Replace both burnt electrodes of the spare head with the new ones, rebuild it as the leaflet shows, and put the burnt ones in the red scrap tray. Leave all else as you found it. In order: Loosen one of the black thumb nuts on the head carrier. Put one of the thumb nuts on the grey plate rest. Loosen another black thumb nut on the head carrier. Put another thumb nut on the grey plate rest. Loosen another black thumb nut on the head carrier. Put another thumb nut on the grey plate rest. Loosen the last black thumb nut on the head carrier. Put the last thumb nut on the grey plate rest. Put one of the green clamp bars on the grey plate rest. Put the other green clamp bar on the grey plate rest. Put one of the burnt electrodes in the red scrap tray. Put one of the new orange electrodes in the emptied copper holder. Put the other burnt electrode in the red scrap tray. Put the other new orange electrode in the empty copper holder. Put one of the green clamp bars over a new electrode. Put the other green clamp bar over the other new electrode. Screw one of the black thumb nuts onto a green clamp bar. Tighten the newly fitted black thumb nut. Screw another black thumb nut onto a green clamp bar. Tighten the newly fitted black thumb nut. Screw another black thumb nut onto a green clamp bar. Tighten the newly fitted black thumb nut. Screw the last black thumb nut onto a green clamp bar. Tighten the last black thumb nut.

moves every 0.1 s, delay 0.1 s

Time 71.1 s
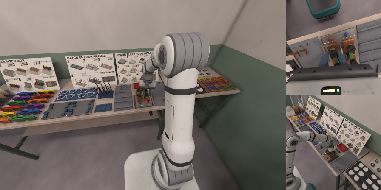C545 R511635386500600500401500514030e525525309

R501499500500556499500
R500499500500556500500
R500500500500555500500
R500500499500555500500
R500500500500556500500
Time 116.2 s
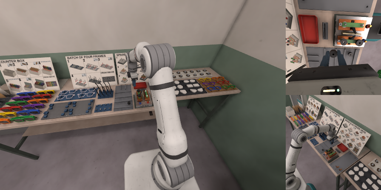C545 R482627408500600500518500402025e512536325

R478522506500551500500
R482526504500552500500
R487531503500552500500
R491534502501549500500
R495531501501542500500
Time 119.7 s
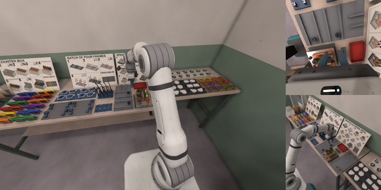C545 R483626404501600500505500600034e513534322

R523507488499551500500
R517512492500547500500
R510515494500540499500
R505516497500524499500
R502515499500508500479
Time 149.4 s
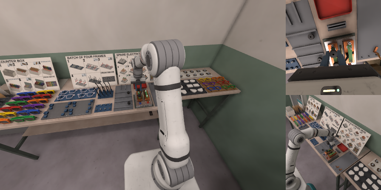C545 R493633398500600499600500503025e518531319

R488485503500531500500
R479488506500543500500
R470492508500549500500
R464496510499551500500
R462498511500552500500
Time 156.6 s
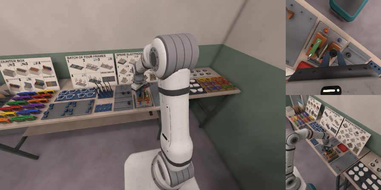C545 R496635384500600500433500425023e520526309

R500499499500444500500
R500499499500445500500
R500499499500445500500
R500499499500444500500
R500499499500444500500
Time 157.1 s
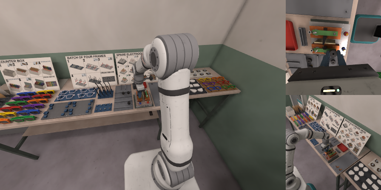C545 R495635383500600500539500408023e520525309

R500499500500444500500
R500499500500444500500
R500499500500445500500
R500499500500448500515
R500500500500467500507
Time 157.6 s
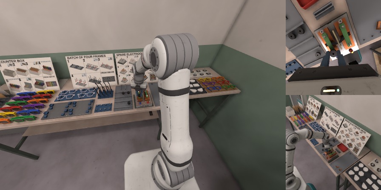C545 R495635383500600499599500485023e520525309

R500500500500488500500
hold
hold
hold
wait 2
R500499500500523500500
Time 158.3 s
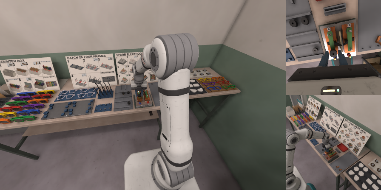C545 R495635383500600499600500505030e520526309

R500499500500546500500
R500500500500555500500
R500500500500555500500
R500500500500555500500
R500500500500555500500
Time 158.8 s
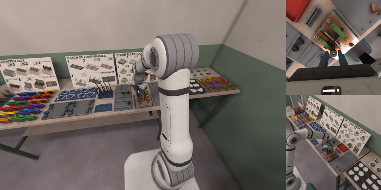C545 R495635383500600499578500437030e520526309

R500500499500556500500
R500500499500556500500
R500499500500556500500
R500499500499555500500
R500500500499555500500
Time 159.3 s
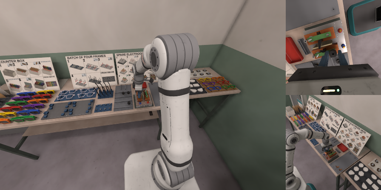C545 R495635384499600500496500400030e520525309

R500500500500556500500
R500500500500556500500
R500500500500555500500
R500500500500555500500
R500500500500556500500
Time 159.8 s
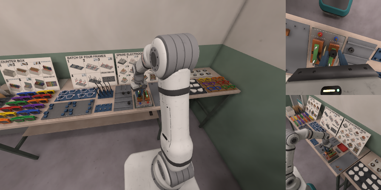C545 R496635384499600500408500461030e520525309

R500500500500556500500
R500500500499555500500
R500500500499555500500
R500499500500556500500
R500499500500556499500
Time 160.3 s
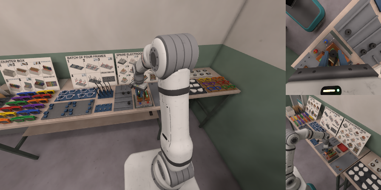C545 R496635384500600500413500550030e520526309

R500500499500555500500
R500500500500555500500
R501500500500556500500
R500500500500556500500
R500500500500555500500
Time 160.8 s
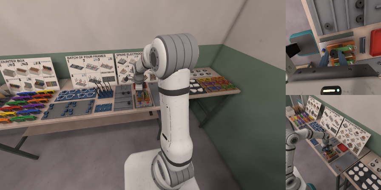C545 R496635383500600500509500600030e520526309

R500499500500555500500
R500499500500552499490
R500500500500533499500
R500500500500512500500
hold
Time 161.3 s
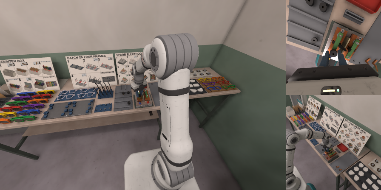C545 R496635383501600499583500556025e520526309

R500500499500496500500
R500500499500477500496
R500500500500457500500
R500500500500447500500
R500500500500444501500
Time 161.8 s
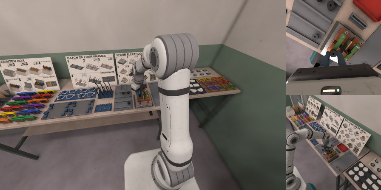C545 R496635383501600499562500578024e520526309

R499500500500444501500
R499500500500445500500
R499500499500445500500
R500500499500444500500
R500500499500444500500
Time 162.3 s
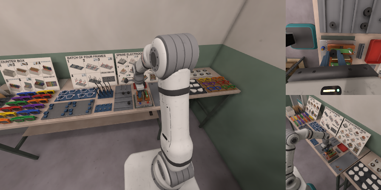C545 R496635383501600500475500597024e520525309

R500500499500444500500
R500500499500444500500
R500500499500445500500
R500500499499445500500
R500500499499444500500
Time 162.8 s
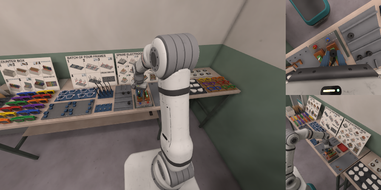C545 R496635384500600501402500518024e520525309

R500500499500444500500
R500500499500444500500
R500500499500445500500
R501500499500445500500
R501500499500444500500
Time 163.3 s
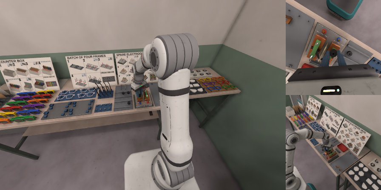C545 R495635384500600500433500425024e520525309

R501500499500444500500
R501500499500444500500
R501500499500444500500
R501500499500445500500
R501500499500445500500
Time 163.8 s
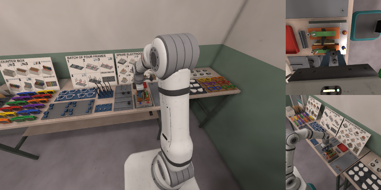C545 R495635384499600500530500405024e520525309

R501500500500444500500
R501500500500444500500
R500500500500445500500
R500500500500448500515
R500501500500467500507
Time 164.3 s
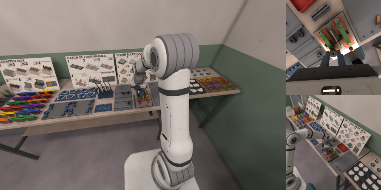C545 R495635383500600499594500466024e520525309

R500501500500488500500
hold
hold
hold
hold
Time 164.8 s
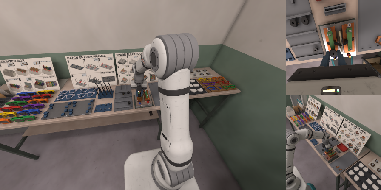C545 R495635383500600499600500506024e520525309

hold
R500499500
hold
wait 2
R500500500500523500500
R500500500500545500500
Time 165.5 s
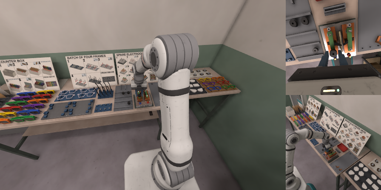C545 R495635383500600499600500502031e520526309

R500500500500555500500
R500500500500555500500
R500500500500555500500
R500499500500556500500
R500499500500556500500
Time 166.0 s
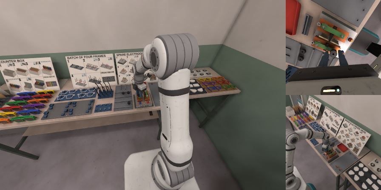C545 R495635384499600500555500416031e520526309

R500500500499555500500
R500501500499555500500
R501500500500556499500
R501499499500556499500
R500499499500556500500
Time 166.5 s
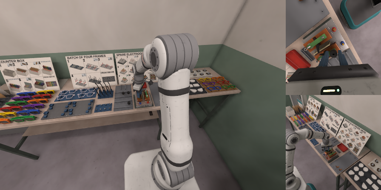C545 R496635384500600500456500410031e520526309

R500500500500555500500
R500500500500555500500
R499500500500556500500
R500500500500556500500
R500500500500555500500
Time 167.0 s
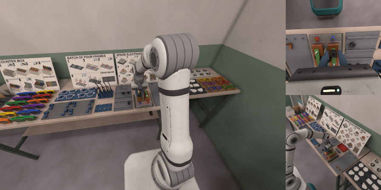C545 R496635384500600500400500491031e520525309

R500500500500555500500
R500500500500556500500
R500500500500556500500
R500500500500555500500
R500500500500555500500
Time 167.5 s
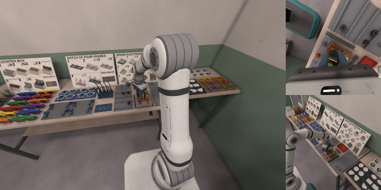C545 R496635384501600500441500581031e520526309

R500499500500556500500
R500499500500556500500
R500500499500556500500
R500500499500555500500
R500500500500555500500
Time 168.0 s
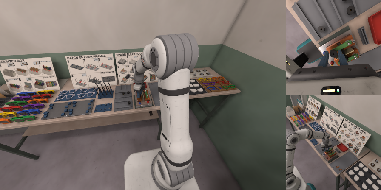C545 R496635383500600499539501592031e520526309

R500500500500552500489
R500500500500533500500
R500499500500512500500
hold
R500499500500496500500
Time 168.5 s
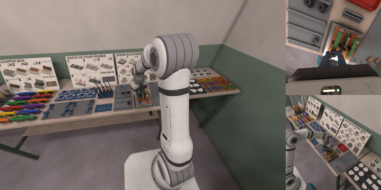C545 R496635383500600499584501554025e520526309

R500499500500477500500
R500499500500456500500
R500499500500446500500
R500499500500445500500
R500499500500445500500
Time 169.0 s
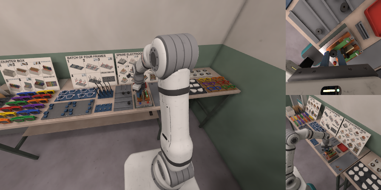C545 R496635383500600499544501590025e520526309

R500499500500445500500
R500499500500444501500
R500499499500444501500
R500499499500444501500
R500499499500444500500
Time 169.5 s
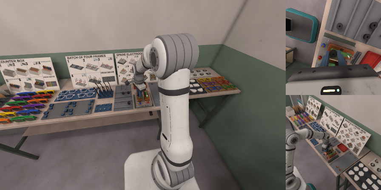C545 R496635383500600500438500579025e520526309

R500499499500445500500
R500499499500445500500
R500499499500444500500
R500499499500444501500
R500499499500445501500
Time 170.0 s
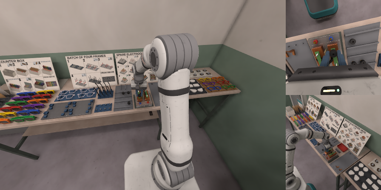C545 R496635384500600500401500487025e520526309

R500499499500445500500
R500499499500444500500
R500499499500444500500
R500499499500444500500
R500499499500444500500
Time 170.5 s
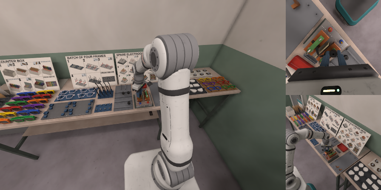C545 R495635384499600500450500413025e520525309

R500499499500445500500
R500499499500445500500
R500499500500444500500
R500499500500444501500
R500499500500444501500
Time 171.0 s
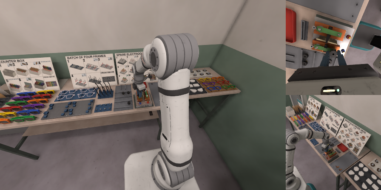C545 R495635383500600499557500418025e520525309

R500499500500445500500
R500499500500445500500
R500499500500448500514
R500499500500467500506
R500499500500488500500
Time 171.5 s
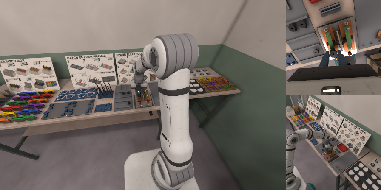C545 R495635383500600499600500501032e520526309

hold
hold
hold
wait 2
R500500499500522500500
R500501499500545500500
